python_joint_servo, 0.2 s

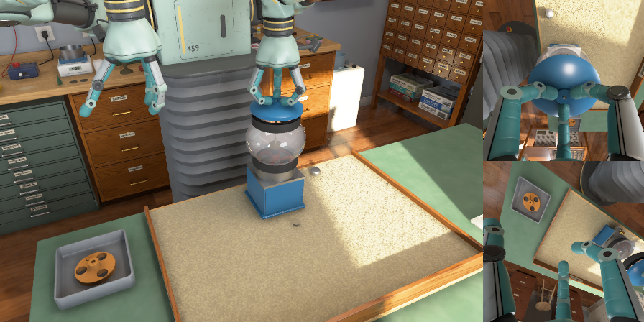R joints 111 41 -91 95 -117 126 99, 497 -222 1136, 0 0 -100, -6 100 0, 82, tips 0 -101 137, 20 12 146, -20 11 146. L joints 109 23 -97 103 -106 105 79, 456 61 1072, 0 0 -100, 84 55 0, 22, tips 0 20 132, 15 -9 132, -16 -9 131. Torso joints 380. Base. Camera 1120 -246 1393, -80 26 -55, 33 94 -3
right.servo_j([1.945, 0.710, -1.590, 1.666, -2.039, 2.194, 1.722])
right.gripper.move(0.082)
right.move_thumb(0.000, -0.101, 0.137)
right.move_index(0.020, 0.012, 0.146)
right.move_middle(-0.020, 0.011, 0.146)
left.servo_j([1.910, 0.396, -1.690, 1.805, -1.843, 1.829, 1.385])
left.gripper.move(0.022)
left.move_thumb(0.000, 0.020, 0.132)
left.move_index(0.015, -0.009, 0.132)
left.move_middle(-0.016, -0.009, 0.131)
torso.move(0.380)
base.move(0.000, 0.000, 0.000)

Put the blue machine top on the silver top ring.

right.move_index(0.020, 0.011, 0.146)
left.servo_j([1.893, 0.396, -1.695, 1.814, -1.855, 1.815, 1.399])
left.gripper.move(0.007)
left.move_thumb(0.000, 0.013, 0.127)
left.move_index(0.007, -0.003, 0.126)
left.move_middle(-0.007, -0.004, 0.125)
